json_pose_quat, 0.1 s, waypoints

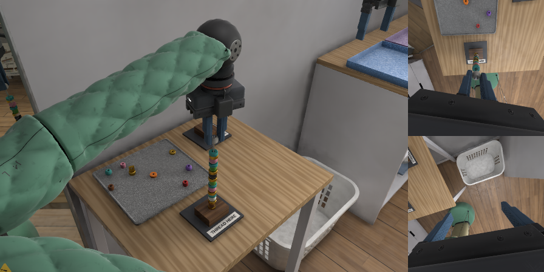R 594 -441 363, 0 0 -100, 0 -100 0, 110. L 575 143 258, 0 0 -100, -20 -98 0, 19. Base. Camera 106 528 712, 64 -49 -60, -60 -80 1
{"right": {"position": [0.594, -0.441, 0.363], "rotation": [0.001, -1.000, 0.001, 0.001], "gripper": 0.110}, "left": {"position": [0.575, 0.143, 0.258], "rotation": [0.000, -0.995, 0.103, 0.002], "gripper": 0.019}, "base": [0.000, 0.000, 0.000]}

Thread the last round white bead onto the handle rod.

{"right": {"position": [0.594, -0.440, 0.363], "rotation": [0.001, -1.000, 0.001, 0.000]}, "left": {"rotation": [0.001, -0.994, 0.106, 0.003], "gripper": 0.028}}
